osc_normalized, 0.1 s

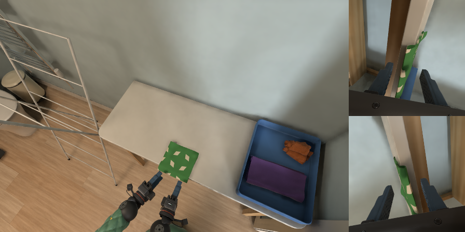R 465 63 4, 98 4 -21, -21 0 -98, 50. L 465 172 5, 95 -25 -21, 21 0 98, 50. Base. Camera 368 -44 953, 41 27 -87, 43 -90 -8

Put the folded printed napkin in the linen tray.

[0.073, 0.000, -0.032, 0.003, -0.040, 0.000, 0.08, 0.073, 0.007, -0.040, 0.003, -0.040, 0.000, 0.10, 0.000, 0.000, 0.000]
